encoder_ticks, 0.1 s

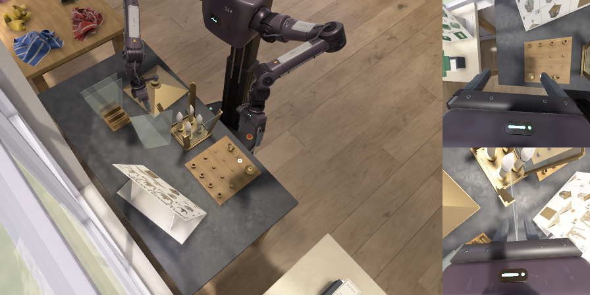R joints 104 24 -138 84 -26 23 -168, 564 -87 238, 6 38 -92, 54 76 35, 33. L joints -2 120 -6 126 -54 -7 110, 450 425 397, 41 22 -88, -27 -90 -35, 110. Torso joints 944. Base. Camera 1183 762 1725, -40 -26 -88, -64 77 7
3236,2323,482,3005,1749,2313,140,33,2023,3408,1976,3481,1429,1964,3301,110,944,0,0,2048

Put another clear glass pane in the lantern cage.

3225,2322,480,2999,1756,2308,135,33,2024,3409,1976,3482,1429,1964,3301,110,944,0,0,2048
